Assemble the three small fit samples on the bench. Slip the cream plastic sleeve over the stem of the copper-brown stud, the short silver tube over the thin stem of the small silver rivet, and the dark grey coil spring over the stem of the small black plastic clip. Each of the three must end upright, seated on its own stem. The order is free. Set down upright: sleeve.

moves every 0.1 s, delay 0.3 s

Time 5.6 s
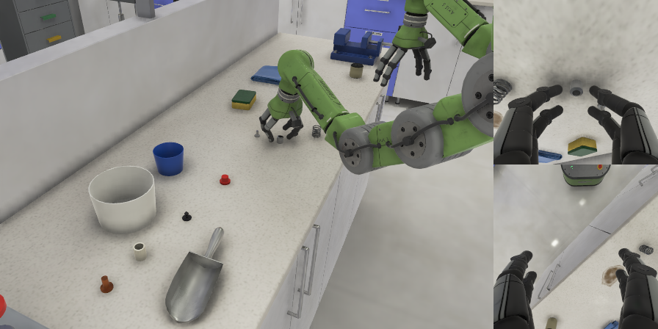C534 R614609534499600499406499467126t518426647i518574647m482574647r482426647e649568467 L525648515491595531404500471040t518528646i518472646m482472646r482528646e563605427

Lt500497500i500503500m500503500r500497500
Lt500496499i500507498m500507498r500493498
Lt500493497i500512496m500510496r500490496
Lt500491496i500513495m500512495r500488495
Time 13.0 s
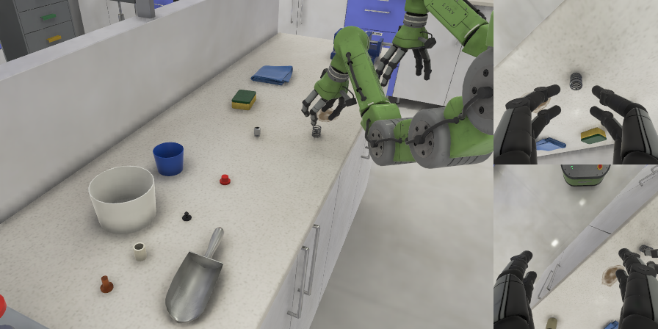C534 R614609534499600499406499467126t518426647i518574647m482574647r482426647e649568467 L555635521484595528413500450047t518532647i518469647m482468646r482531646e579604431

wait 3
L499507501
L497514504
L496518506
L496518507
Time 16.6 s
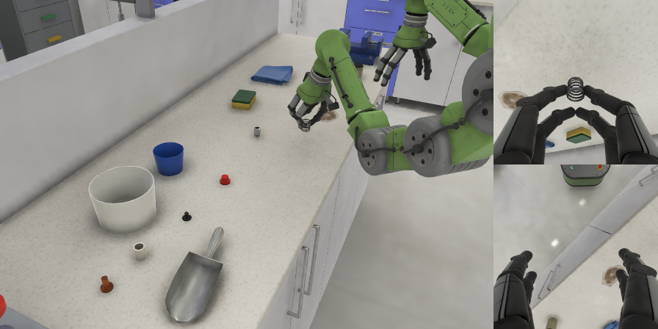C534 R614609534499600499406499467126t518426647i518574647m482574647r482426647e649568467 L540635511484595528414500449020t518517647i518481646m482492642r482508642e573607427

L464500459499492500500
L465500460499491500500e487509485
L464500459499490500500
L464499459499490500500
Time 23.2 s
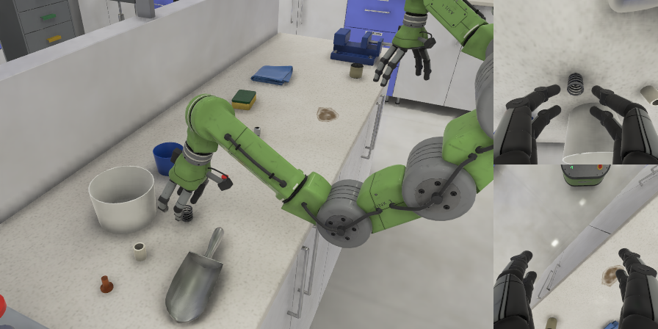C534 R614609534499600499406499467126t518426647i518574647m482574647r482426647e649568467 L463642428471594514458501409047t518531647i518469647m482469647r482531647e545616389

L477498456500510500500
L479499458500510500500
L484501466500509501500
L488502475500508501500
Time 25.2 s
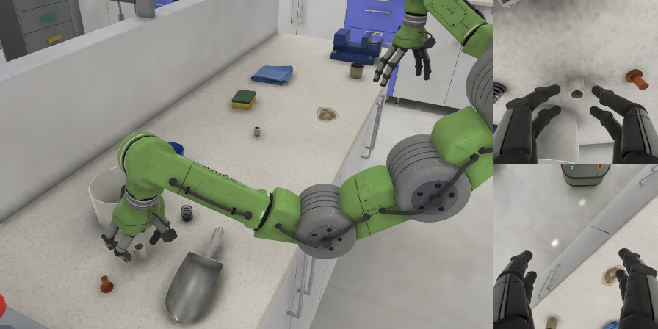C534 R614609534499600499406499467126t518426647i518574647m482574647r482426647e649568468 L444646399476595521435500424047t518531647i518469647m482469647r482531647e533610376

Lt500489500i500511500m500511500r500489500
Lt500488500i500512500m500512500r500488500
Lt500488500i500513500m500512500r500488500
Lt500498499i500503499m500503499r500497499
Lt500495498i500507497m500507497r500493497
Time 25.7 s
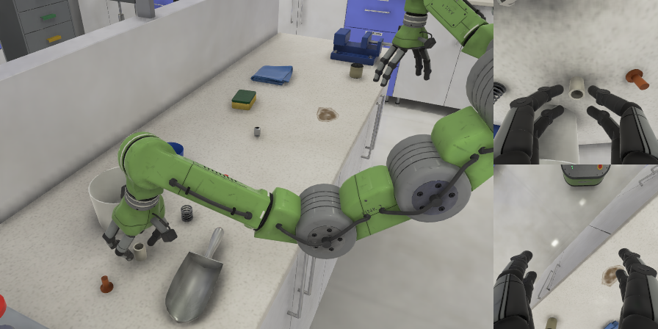C534 R614609534499600499406499467126t518426647i518574647m482574647r482426647e649568467 L444646399476595521435500424032t518523647i518476647m482476647r482524647e533610376

Lt500492497i500512495m500510496r500490496
Lt500490497i500513495m500511496r500489496
Li500513496
Lt500491497i500514496m500504499r500496499
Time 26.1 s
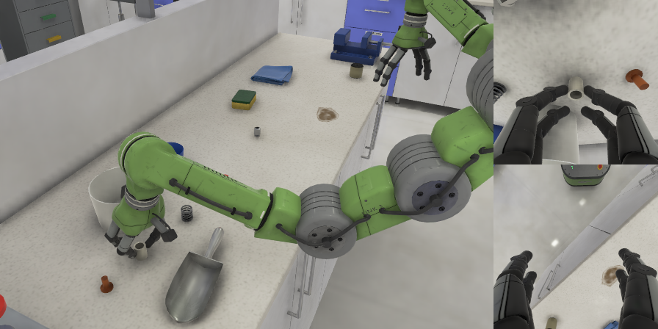C534 R614609534499600499406499467126t518426647i518574647m482574647r482426647e649568467 L444646399476595521435500424020t518518646i518482646m482485645r482515645e533610376

hold
Lt500492497i500512496m500500501r500500501
Lt500495499i500507498m500496502r500504502
L501494499t500496499i500506498m500495502r500505502
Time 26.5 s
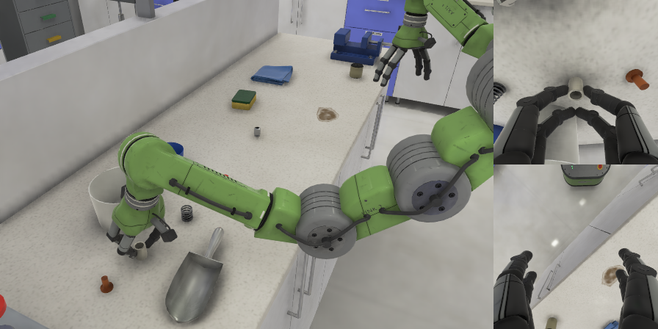C534 R614609534499600499406499467126t518426647i518574647m482574647r482426647e649568467 L444646399476595521435500424018t518517646i518482646m482493642r482507642e533610376

L501486499
L499476496500499500500t500495498
L495469490500497500500i500506498
L489471479500496500500
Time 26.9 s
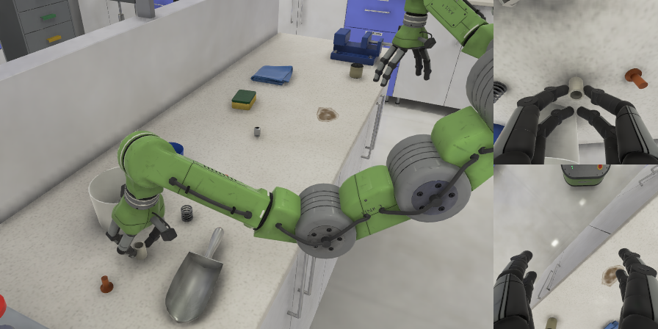C534 R614609534499600499406499467126t518426647i518574647m482574647r482426647e649568467 L444644399476595521435500424019t518518647i518482647m482489644r482511644e533609376

L483481468500495500500
L480491463500494499500
L482497465500494500500
L487500474500495501500t500495498i500507498m500501500r500499500
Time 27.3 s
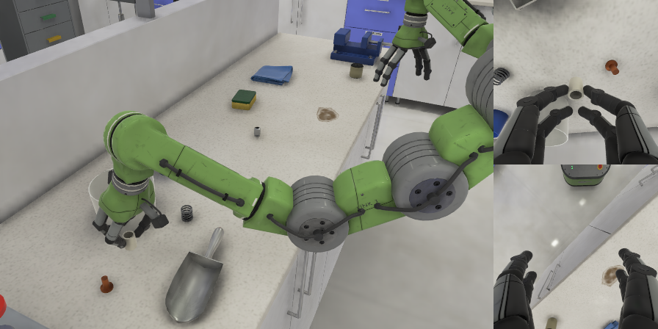C534 R614609534499600499406499467126t518426647i518574647m482574647r482426647e649568467 L440633393475595520438500421019t518517647i518482647m482488645r482512645e528605375

L493503484500496501500t500494498i500508497m500502499r500498499
L497503492i500507498m500501500r500499500
Lt500495499i500506498m500499500r500501500
hold
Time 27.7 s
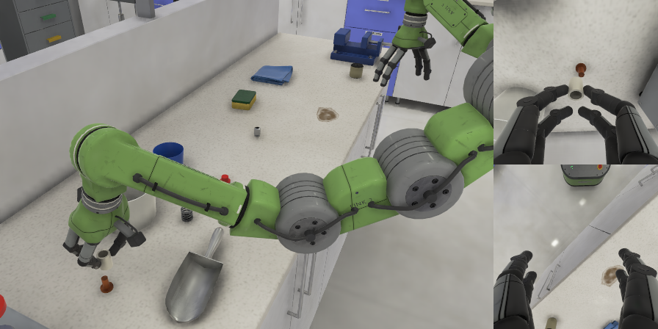C534 R613609534499600499406499467126t518426647i518574647m482574647r482426647e649568468 L433633380474595519445501417019t518517646i518482647m482488645r482512645e523599369

hold
hold
L502503498
L502507498
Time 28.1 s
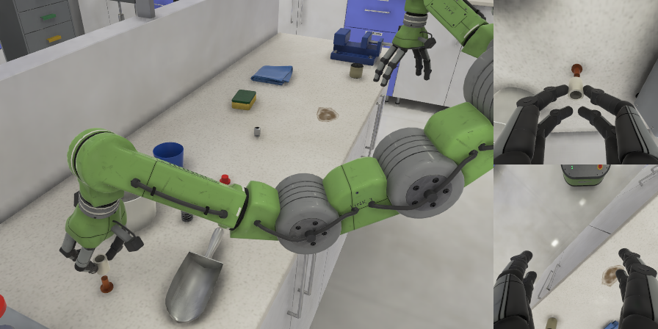C534 R614609534499600499406499467126t518426647i518574647m482574647r482426647e649568468 L432634379473595518445500416019t518517647i518482647m482488645r482512645e523599368

L502508499
L501506499
L501508499
L501509499
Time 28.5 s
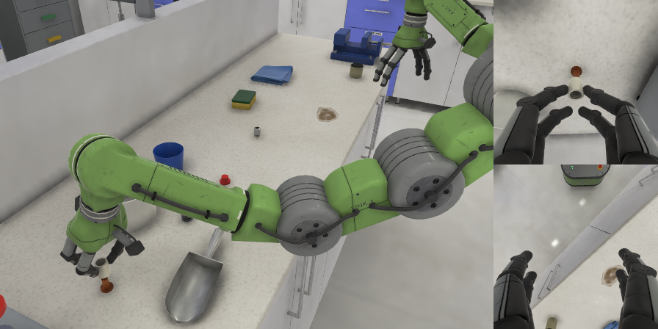C534 R614609534499600499406499467126t518426647i518574647m482574647r482426647e649568468 L432636379473595518445501416019t518517647i518482647m482488645r482512645e523599368

L502510500
L502509500
L501507499
L501504499
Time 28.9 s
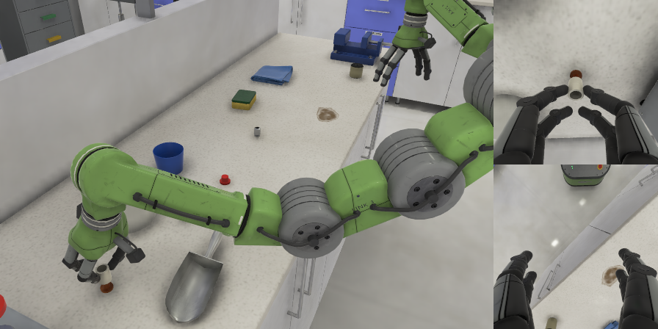C534 R614609534499600499406499467126t518426647i518574647m482574647r482426647e649568468 L432640379473595518445500416019t518517647i518482647m482488645r482512645e524601368

hold
Lt500495498i500507498m500501500r500499500
Lt500494497i500508497m500502499r500498499
Lt500495498i500507498m500501500r500499500
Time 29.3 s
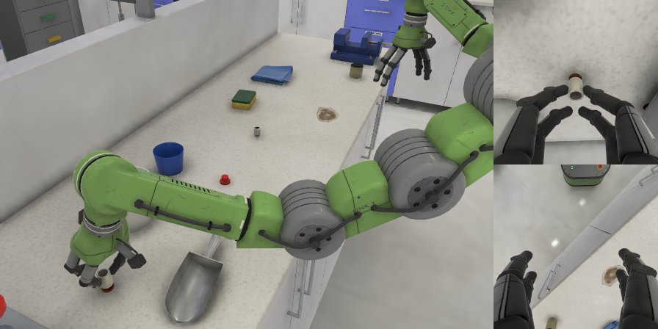C534 R614609534499600499406499467126t518426647i518574647m482574647r482426647e649568468 L432643379473595518445500416019t518517647i518482646m482488645r482512645e524602368

Lt500496499i500506499
Lt500499500i500502500
Lt500501500i500499500m500499500r500501500
Lt500501500m500498500r500502500
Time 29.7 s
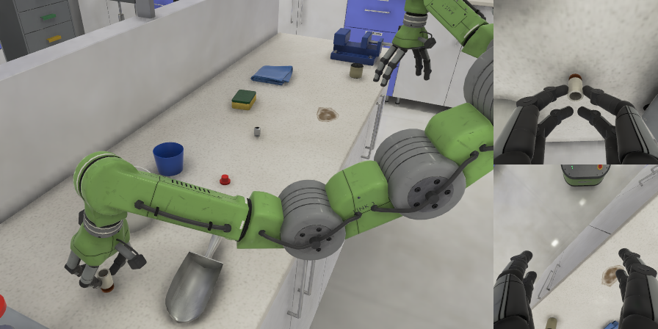C534 R614609534499600499406499467126t518426647i518574647m482574647r482426647e649568468 L432643379473595518445500416019t518516646i518482646m482489644r482511644e524602368

Lt500502500i500498500m500497500r500503500
L501499499t500503500i500497500m500496500r500504500
Lt500506500i500494500m500492501r500508501
Lt500510500i500490500m500486502r500514502
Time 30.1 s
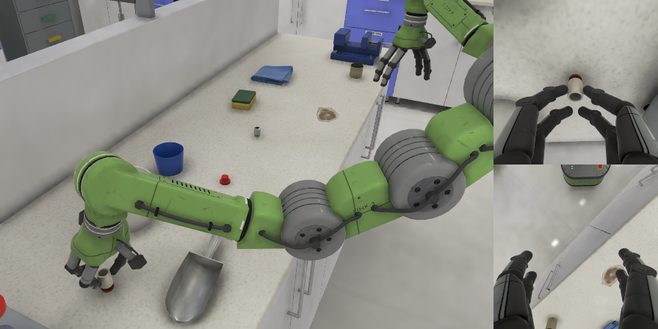C534 R614609534499600499406499467126t518426647i518574647m482574647r482426647e649568468 L432643379473595518445500416021t518518647i518480647m482488645r482512645e524602368

Lt500509500i500492500m500487502r500513502
Lm500491501r500509501
Lm500495500r500505500
hold
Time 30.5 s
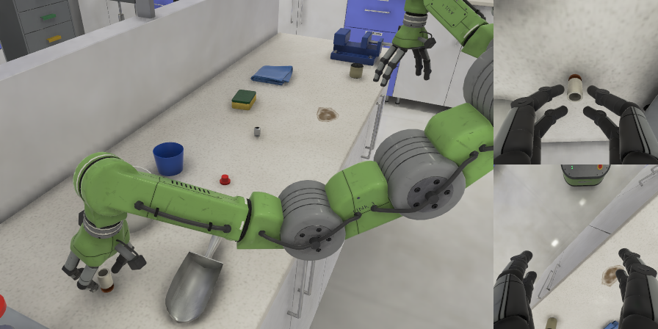C534 R614609534499600499406499467126t518426647i518574647m482574647r482426647e649568468 L432643379473595518445500416038t518526647i518473647m482477646r482523646e525602368

L501497500
L502489500
L502478500
L504468498
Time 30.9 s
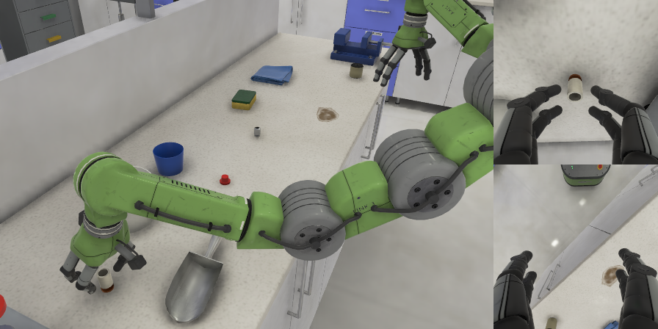C534 R614609534499600499406499467126t518426647i518574647m482574647r482426647e649568468 L432643379473595518445500416044t518530647i518470647m482470646r482530646e525602368

L507461497
L509459495
L509460493
L509468493500500499500
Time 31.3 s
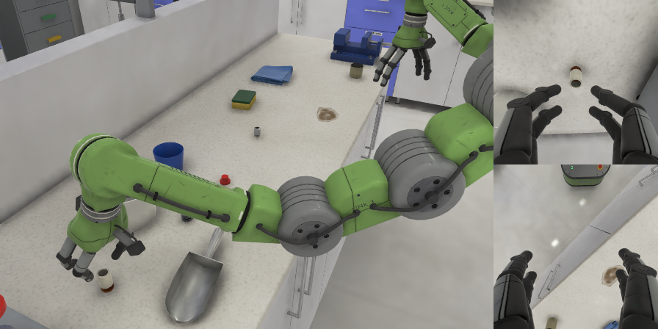C534 R614609534499600499406499467126t518426647i518574647m482574647r482426647e649568468 L433633378473594518445500416044t518530647i518470647m482470646r482530646e523600368

L507477494
L504488497
hold
hold
